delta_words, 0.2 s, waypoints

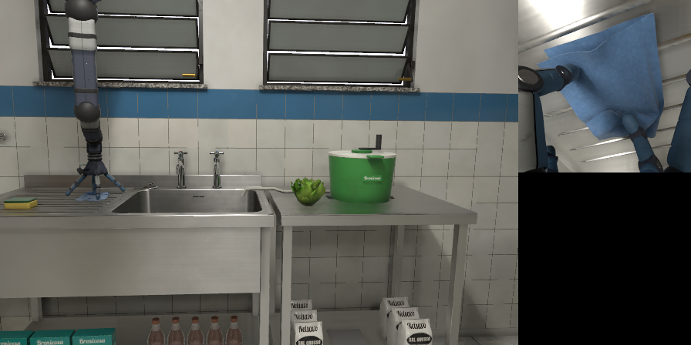R -716 319 1615, -1 100 1, -50 -1 86, 78, tips 0 -49 146, 113 0 131, 0 45 146, -113 0 131. Base. Camera 1229, 0 13 99, 100 -1 0

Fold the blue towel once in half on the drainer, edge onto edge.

R down 2 near 1 tipaway 0 open 19t500493500i501500498m500513500r499500498
